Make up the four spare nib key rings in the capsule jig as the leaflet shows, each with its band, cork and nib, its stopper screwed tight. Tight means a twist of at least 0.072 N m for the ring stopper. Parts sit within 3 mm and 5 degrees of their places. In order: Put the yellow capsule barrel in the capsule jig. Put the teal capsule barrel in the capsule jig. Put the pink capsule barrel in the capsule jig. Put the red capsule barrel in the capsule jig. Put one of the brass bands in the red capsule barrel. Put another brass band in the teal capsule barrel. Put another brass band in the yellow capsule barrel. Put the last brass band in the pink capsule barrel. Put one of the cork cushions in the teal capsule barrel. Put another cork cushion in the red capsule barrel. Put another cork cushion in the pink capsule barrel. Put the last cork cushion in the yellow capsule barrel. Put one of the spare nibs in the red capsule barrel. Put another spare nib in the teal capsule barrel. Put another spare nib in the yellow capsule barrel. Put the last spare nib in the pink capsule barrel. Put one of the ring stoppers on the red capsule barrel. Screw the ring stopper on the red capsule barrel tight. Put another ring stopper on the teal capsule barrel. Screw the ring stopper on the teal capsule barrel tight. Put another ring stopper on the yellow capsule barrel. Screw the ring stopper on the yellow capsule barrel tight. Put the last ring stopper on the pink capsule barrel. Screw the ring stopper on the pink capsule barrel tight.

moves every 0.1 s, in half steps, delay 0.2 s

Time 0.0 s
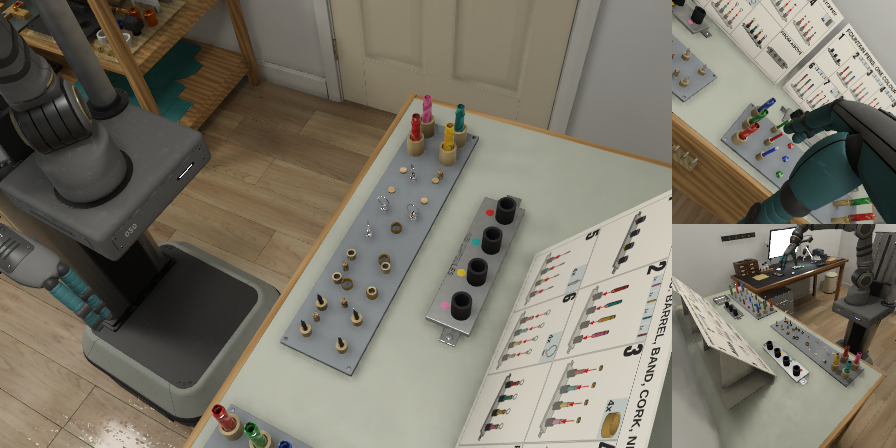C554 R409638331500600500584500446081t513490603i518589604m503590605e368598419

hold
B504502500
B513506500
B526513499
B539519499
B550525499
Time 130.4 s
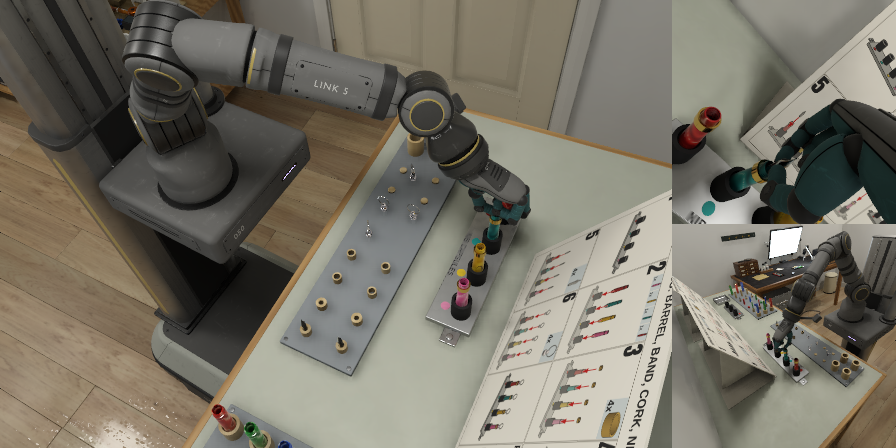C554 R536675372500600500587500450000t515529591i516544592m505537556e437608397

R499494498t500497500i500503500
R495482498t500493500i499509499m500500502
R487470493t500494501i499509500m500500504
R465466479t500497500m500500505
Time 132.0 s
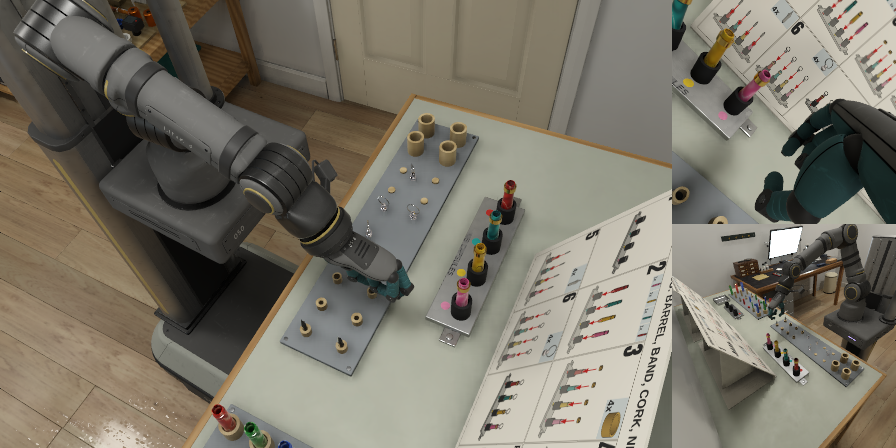C554 R490673344500600500587500451010t515523591i514556592m505536562e406603400

R468550476
R488532490
hold
hold
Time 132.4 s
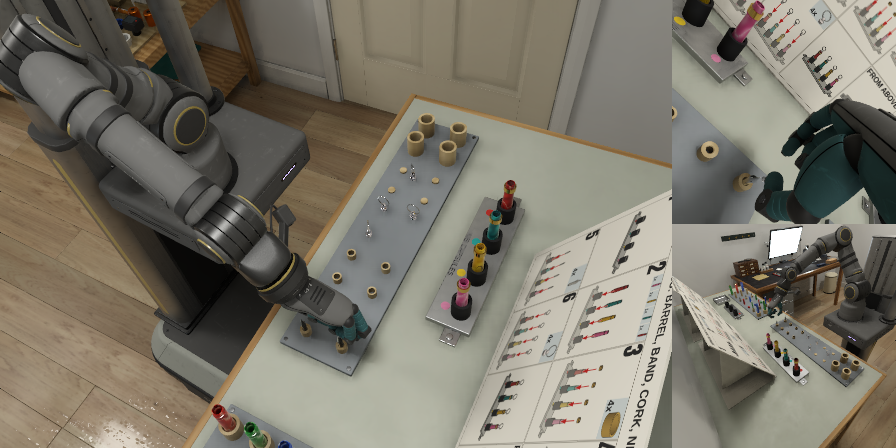C554 R478682336500600500587500451010t515523591i514556592m505536562e399607395

hold
R503510501
R504522500
R504534500
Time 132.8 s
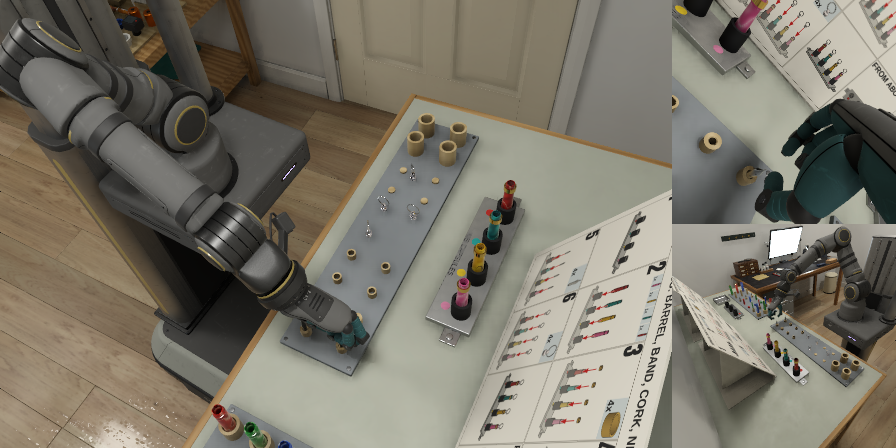C554 R478684336500600500587500450010t515523591i514556592m505536562e399608394

R504538498
R502536499
R502530499
R502518499
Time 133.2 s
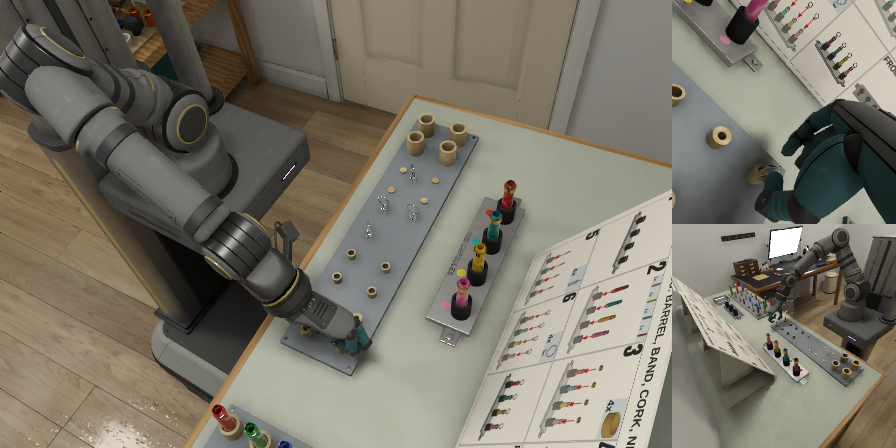C554 R478690336500600500587500450010t515523591i514556592m505536562e400608392

R502508499
hold
Rt500503500i500497500
Rt500505500i501495500
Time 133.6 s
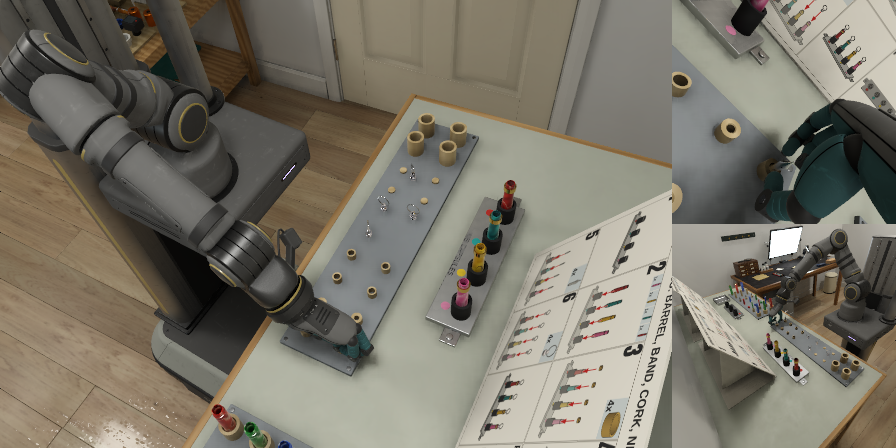C554 R479693336500600500587500450010t515523591i514556592m505536562e401609390

hold
Ri501495500
Ri500495500
Rt500501500i500495500
Rt500502500i500495500
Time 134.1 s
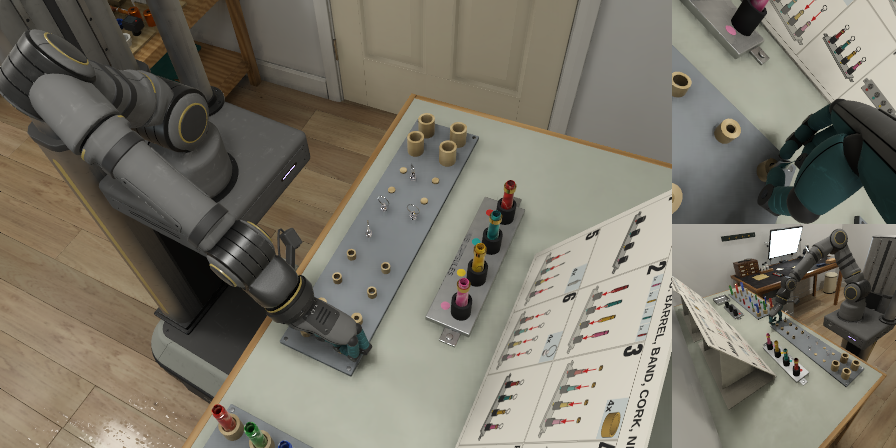C554 R479693336500600500587500450004t515528591i515551592m505536562e401609390

Rt500503500i501495500
Rt500504500
Rt500501499i500499499
Rt500502498i500498498m500500498
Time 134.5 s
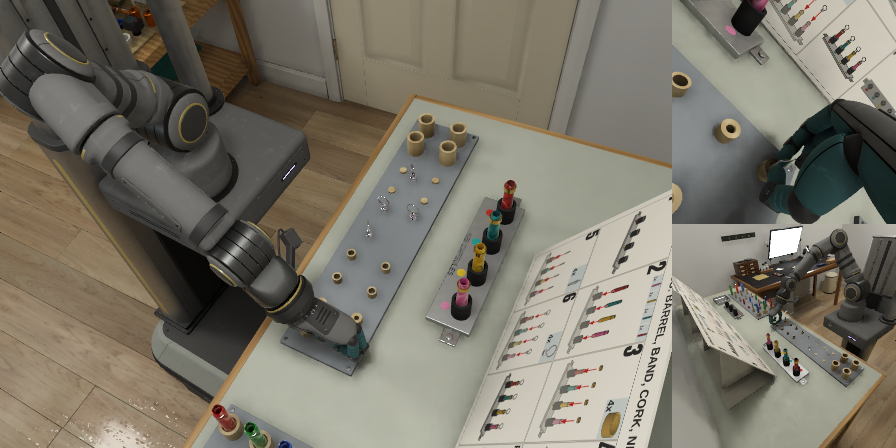C554 R479693336500600500587500450000t515529591i516545592m506536562e401609390

Rm500500497
Rt501504498i501496498
Rm500500497
R500498500m500500497
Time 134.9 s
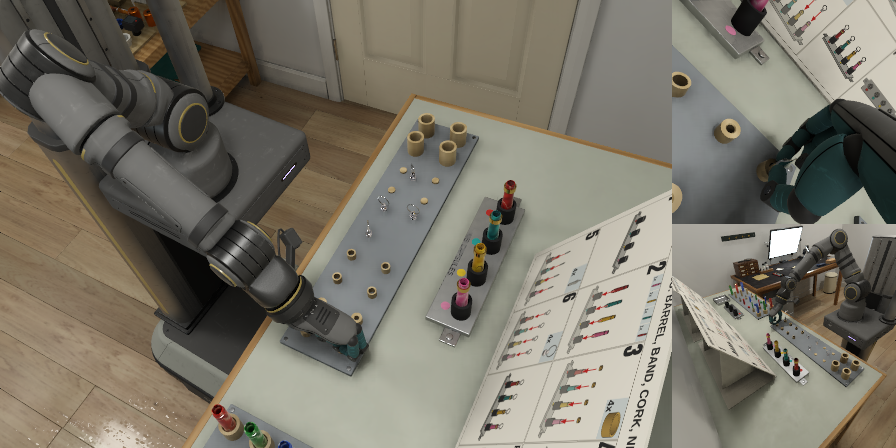C554 R479693336500600500587500450000t515530590i516545592m506537561e401609390

R500490500
R500480500
R503460501
R512442505
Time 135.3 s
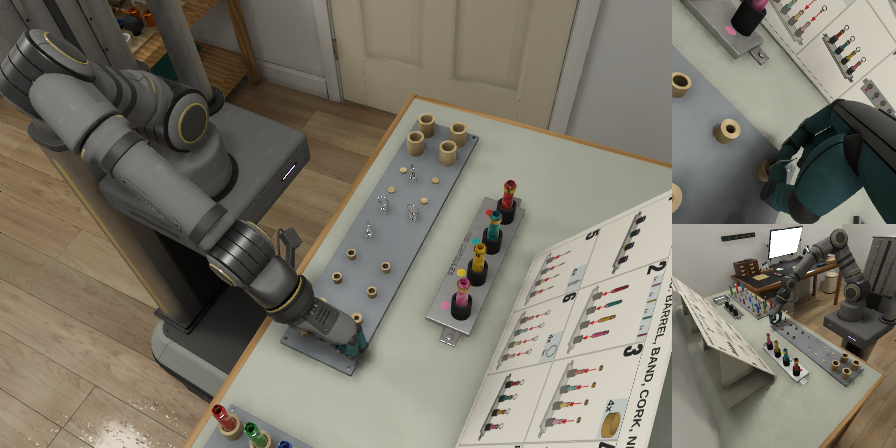C554 R479693336500600500587500450000t515530590i516544592m506537557e401609391

R535426516
R563420527
R590426538
R606438546
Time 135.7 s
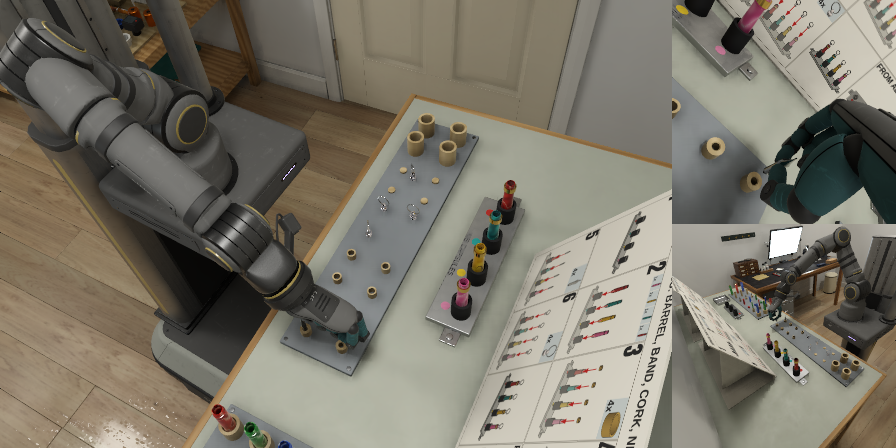C554 R480684337500600500587500450000t515530590i516544592m506537557e401607394

R614450553
R618458557e567498500
R622468560
R626478560
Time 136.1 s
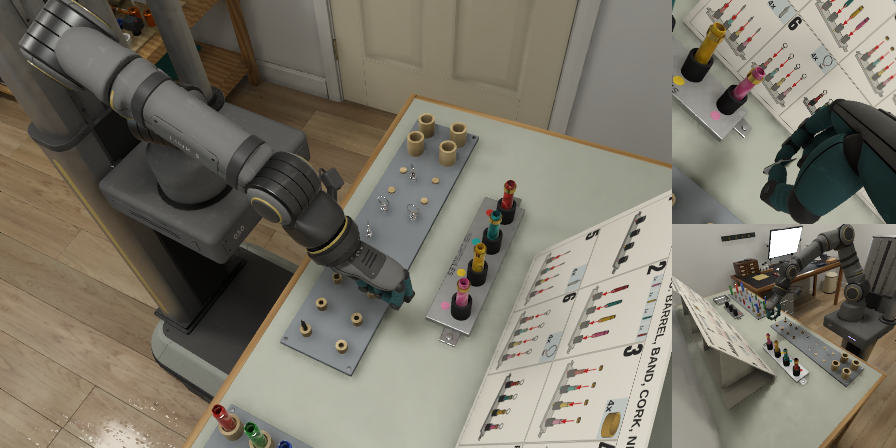C554 R497672344499600500587501450000t515530590i516544592m506537557e411604397

R618490557
R604498551
R572510536
R545518522
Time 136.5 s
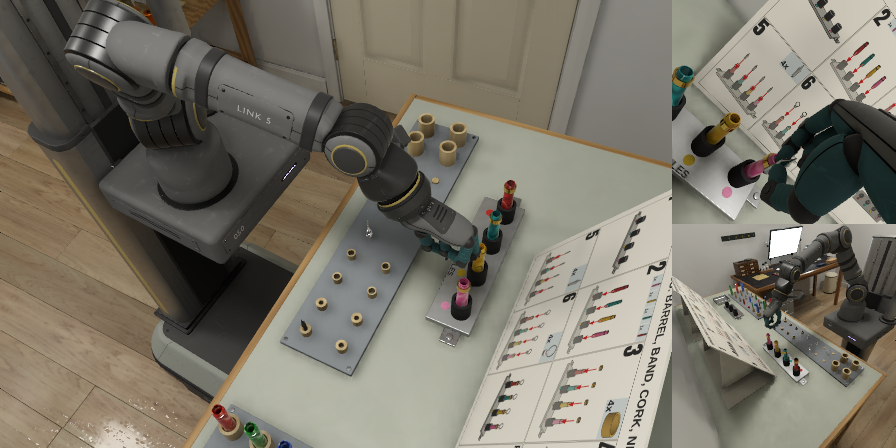C554 R519668354499600501587501450000t515530590i516544592m506537557e424605395

R520518508
R508510503
hold
hold
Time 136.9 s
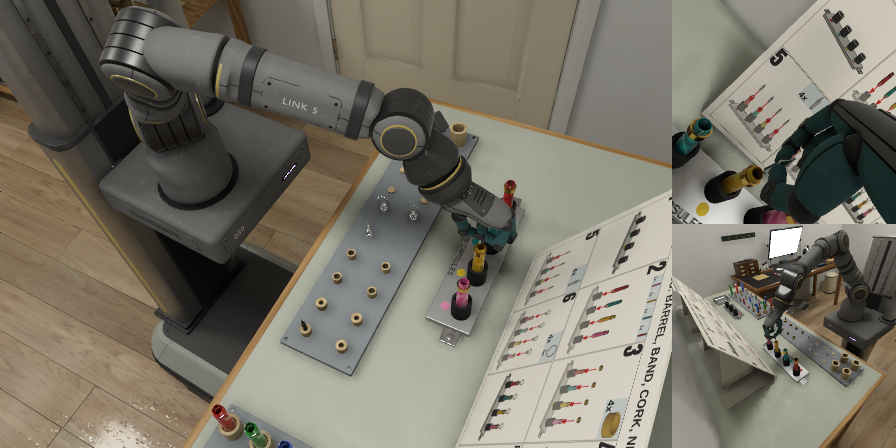C554 R529670359499600500587501450000t515530590i516544592m506537557e432608394

hold
R497500499
R497504499
R497506499
R497508499
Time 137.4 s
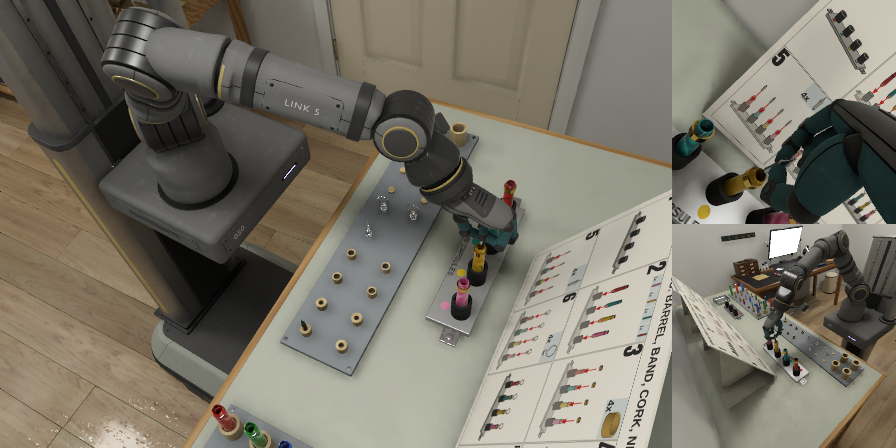C554 R529671359500600500587500450000t515530590i516544592m506537557e432608394

R497510499
R499510498
R499510498
R501508497
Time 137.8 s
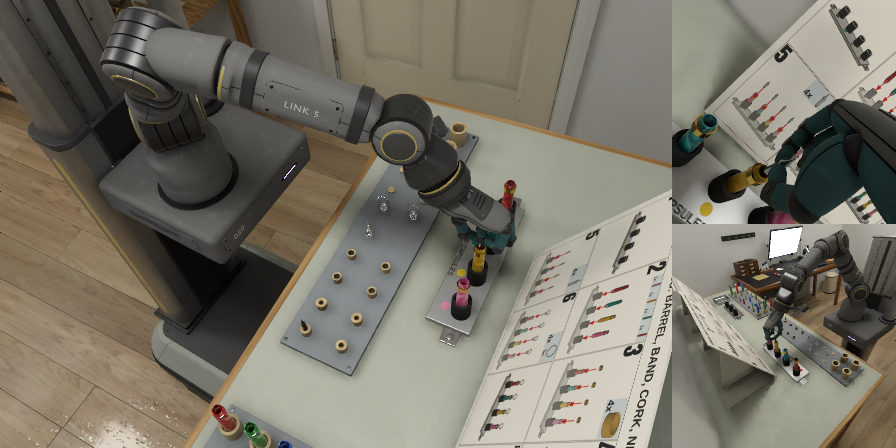C554 R528672359500600500587500450000t515530590i516544592m506537557e432608394

R498508496
R499508498
R499506498
hold
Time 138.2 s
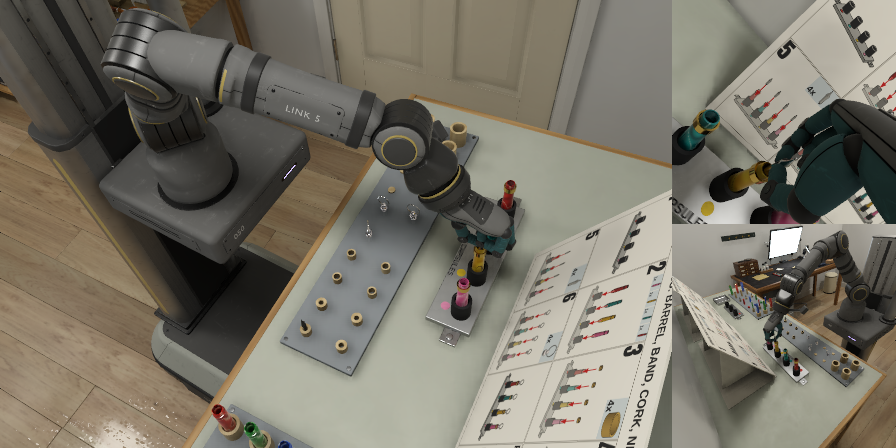C554 R528674359500600500587500451000t515530590i516544592m506537557e432608394

hold
hold
R500500500t500502499i500498499
R500502500t499500500i500499500
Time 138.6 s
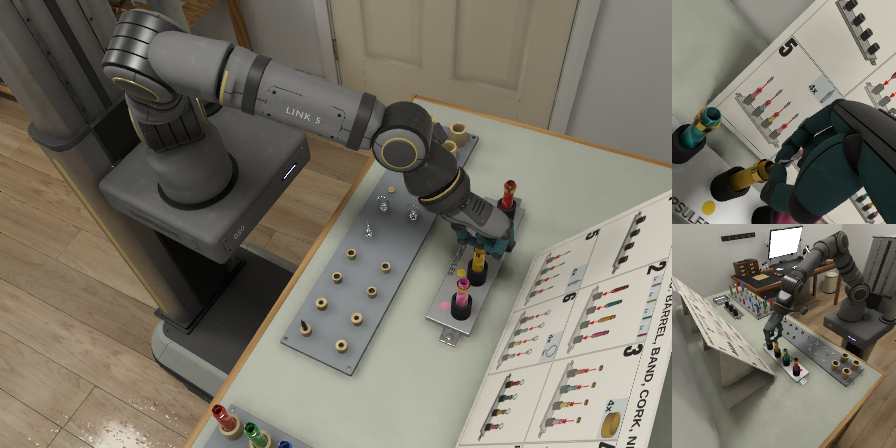C554 R528674359500600500587500450000t515530590i516544592m506537557e432608394

Rt500499500i500501500
Rt500498500i500502500
R500498500t501498500i500503500
R500492500t501497500i500503500
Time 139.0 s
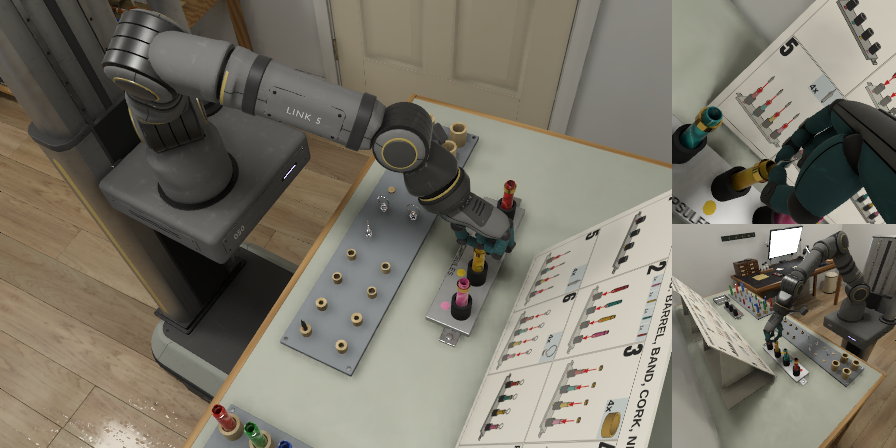C554 R528675359500600500587500450000t514529591i516545592m506537557e432608394

R497480499t500493501i499509500m500500502
R489470496t500495501m500500504
R464468491t499498500m500500504
R436474485m500500503
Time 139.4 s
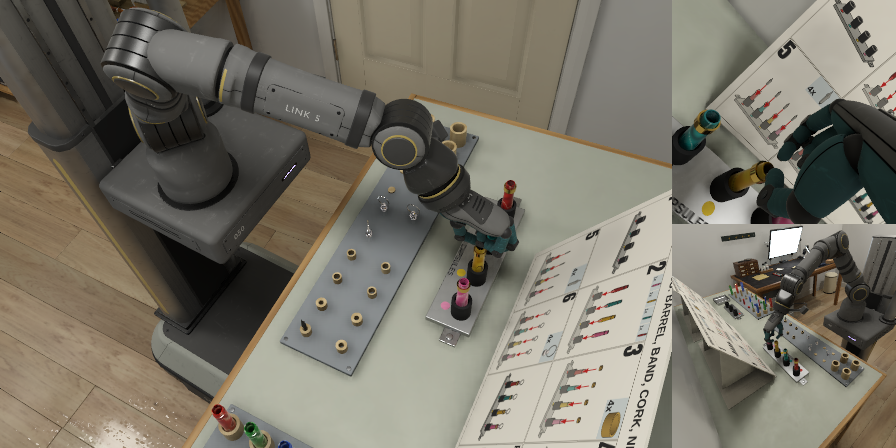C554 R528673359500600500587500450007t515524591i516551592m506536558e432608394

R402484473m500500502e426470526
R380494466e415472531
R368502465
R369506467
